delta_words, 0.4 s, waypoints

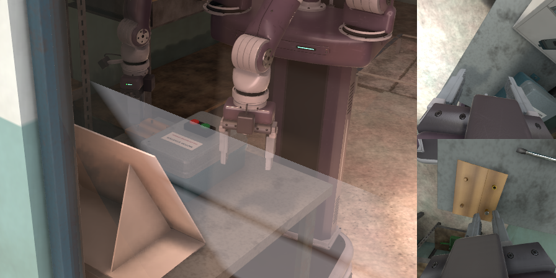R -165 775 1602, 0 100 0, -22 0 -97, 24. L 93 679 1218, 0 100 0, -97 0 23, 80. Base. Camera 827, 1 46 89, 100 -2 0

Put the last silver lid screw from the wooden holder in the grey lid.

R right 1 down 18 near 1 tipaway 0 L right 0 tipaway 0 B500500500
